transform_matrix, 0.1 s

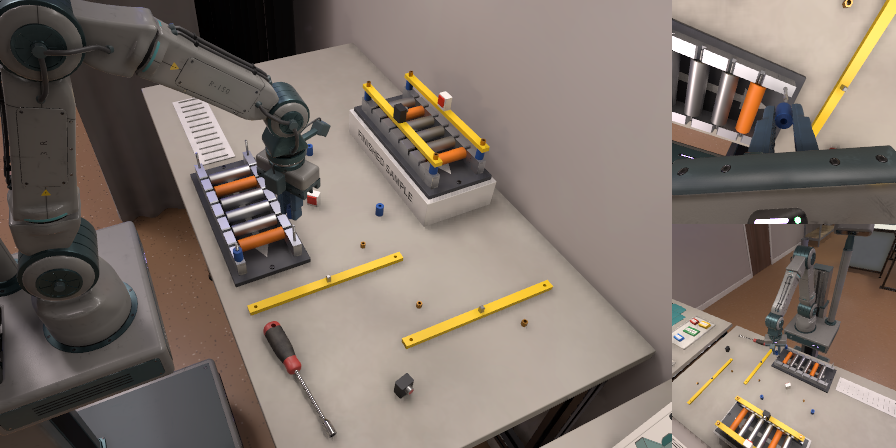R 457 -4 132, 1 0 -100, 48 -88 0, 17. Base. Camera 234 -697 843, 29 63 -72, 91 -41 1
matrix: 0.879 0.477 0.005 0.457 0.477 -0.879 0.000 -0.004 0.004 0.002 -1.000 0.132; gripper: 0.017
base: 0.000 0.000 0.000

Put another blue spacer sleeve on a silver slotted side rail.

matrix: 0.879 0.477 0.005 0.458 0.477 -0.879 0.000 -0.005 0.004 0.002 -1.000 0.124; gripper: 0.000
base: 0.000 0.000 0.001
